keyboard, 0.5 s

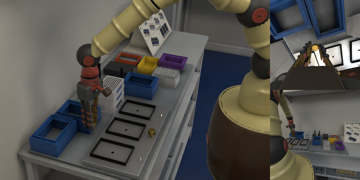R -140 797 1030, 0 100 0, 56 0 83, 26. Base. Camera 1752, 2 53 85, 100 -3 0

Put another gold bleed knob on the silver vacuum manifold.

> d2 r2 s1 q1 x5
